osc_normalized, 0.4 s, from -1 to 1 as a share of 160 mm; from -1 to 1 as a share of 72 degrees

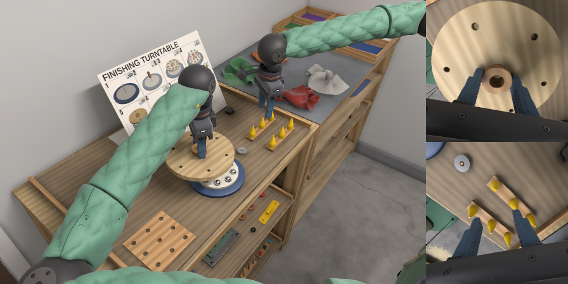R 740 -89 134, 0 0 -100, 93 -36 0, 48. L 708 195 146, 0 0 -100, 93 -35 0, 43. Camera 162 564 761, 59 -45 -67, -61 -80 0

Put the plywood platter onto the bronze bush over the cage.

[-0.001, -0.003, 0.001, 0.000, 0.000, 0.000, 0.13, -0.078, -0.282, -0.129, 0.000, 0.000, 0.000, 0.40]
